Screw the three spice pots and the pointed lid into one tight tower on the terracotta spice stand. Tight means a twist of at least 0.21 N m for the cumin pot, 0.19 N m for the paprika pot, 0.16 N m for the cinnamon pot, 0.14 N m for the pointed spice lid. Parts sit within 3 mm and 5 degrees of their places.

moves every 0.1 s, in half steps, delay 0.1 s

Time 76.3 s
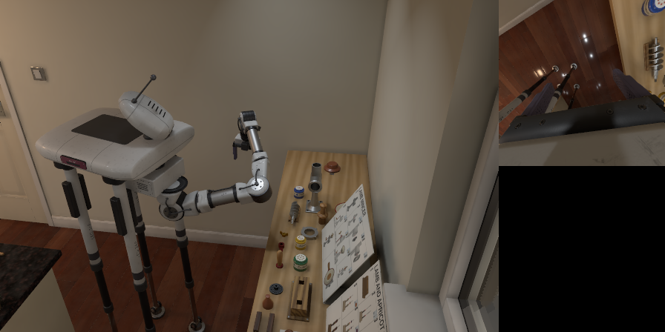C531 R492754684495600508594507467110e506738598

hold
R500496500
R500484500e500484500
R500468500e500468500
R500456500e500456500
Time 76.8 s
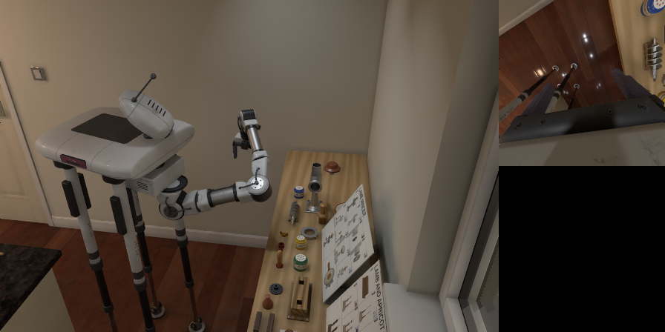C531 R492750684495600508594507467110e506734599

R500448500e499450502
R500446500e499448502
R500450500e499452502
R500458500e500458500
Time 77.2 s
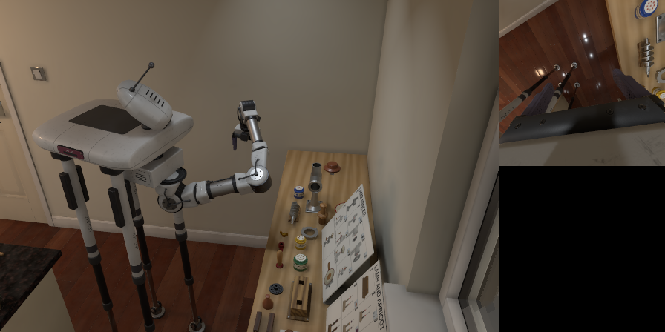C531 R492739684495600508594507467110e506724599

R500460500e500460500
R500460500e500460500
R500460500e500460500
R500464500e501462498
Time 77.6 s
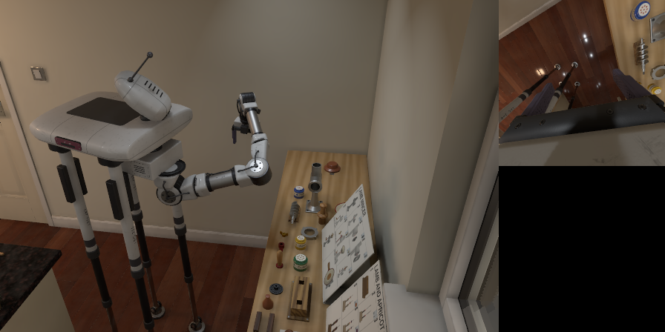C531 R492731684495600508594507467110e506715599

R500472500e501466496
R500484500
hold
hold
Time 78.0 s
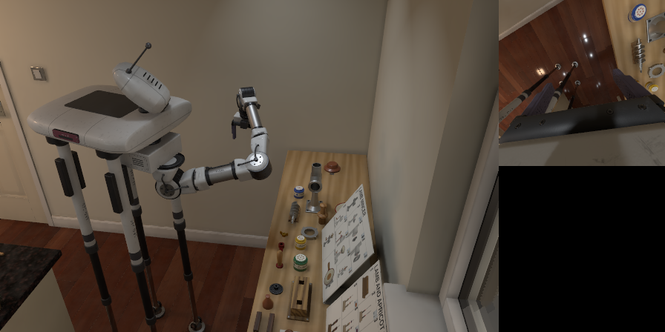C531 R492727684496600508594507467110e506710598

hold
hold
hold
B501504502
B503509505
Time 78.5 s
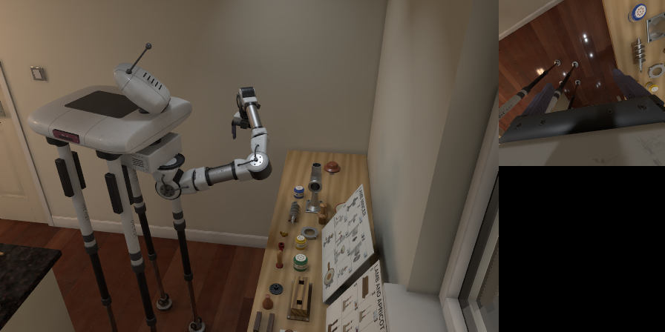C531 R492727684496600508594507467110e507711599

B504515508
B505520511
B507525513
B508529516
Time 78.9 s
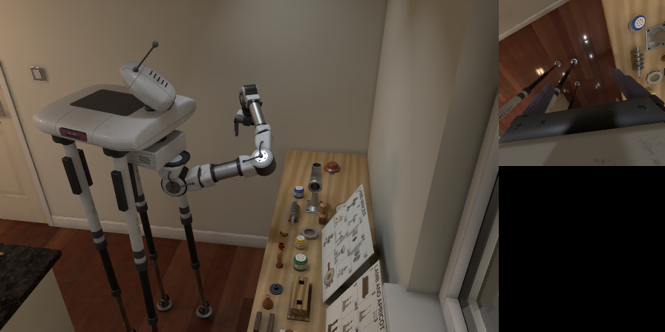C531 R496727692495600508595507469110e511711606

B509533518
B510537520
B511540521
B511541522
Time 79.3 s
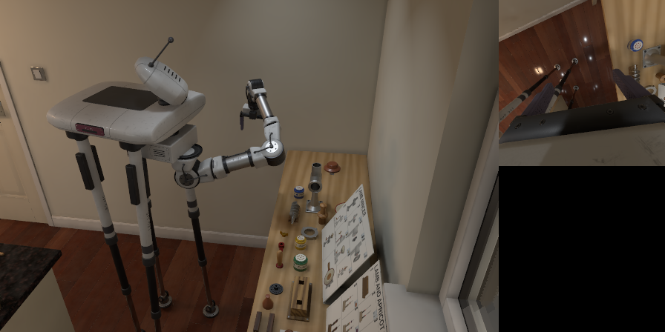C531 R503727714495600508597507475110e525710630

B511542523
B511543523
B511543523
B511542522
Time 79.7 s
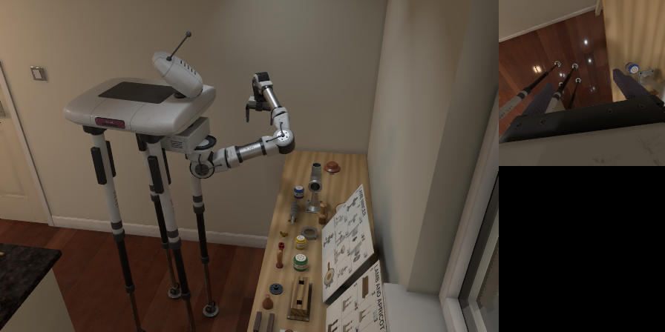C531 R510727737494600507598507482110e537710656

B511540521
B510537520
B509534519
B508531517
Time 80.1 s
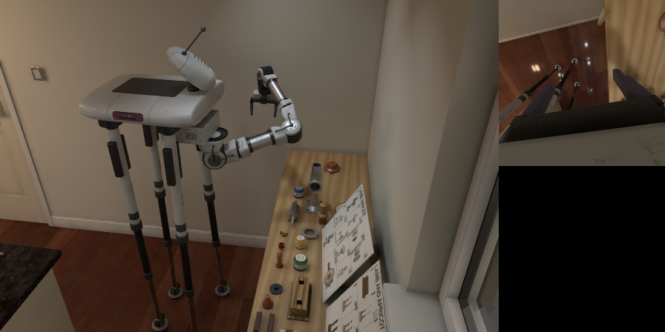C531 R514727756494600507599507487110e544710673

B507527514
B506521511
B505516509
B503511506
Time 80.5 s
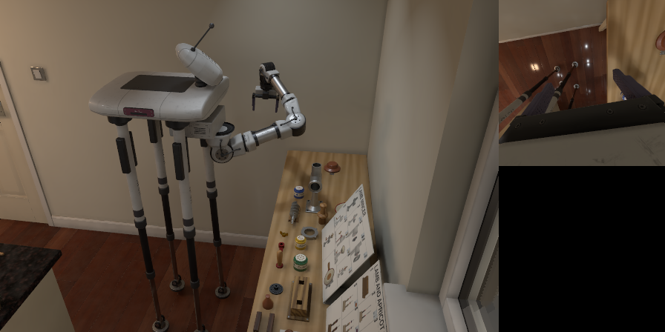C531 R516727771493600507599507492110e551710692

hold
hold
hold
hold
